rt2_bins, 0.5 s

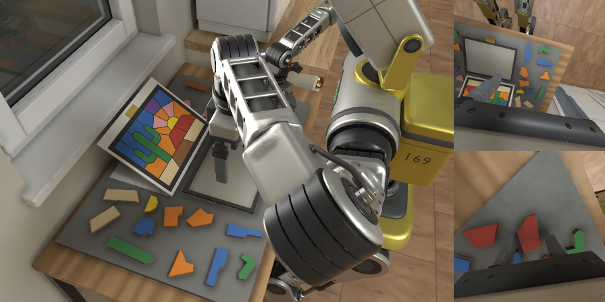R 291 -267 30, 0 0 -100, -90 43 0, 52. L 269 211 330, 0 0 -100, 0 100 0, 110. Base. Camera 132 637 839, 22 -63 -75, -94 -33 0

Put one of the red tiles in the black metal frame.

0 128 128 127 128 128 128 140 128 128 128 128 128 128 0 128 128 128
